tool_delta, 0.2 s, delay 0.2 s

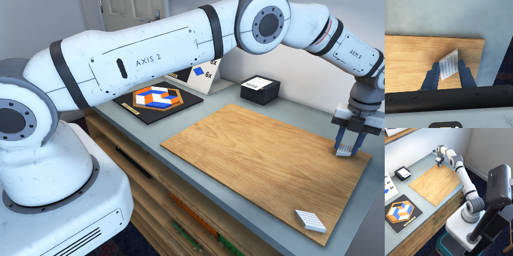R 433 434 555, 0 100 0, 81 0 -59, 33. Base. Camera 466, -1 54 84, 100 2 0

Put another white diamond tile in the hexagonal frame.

R500480464500500504498 B500500500
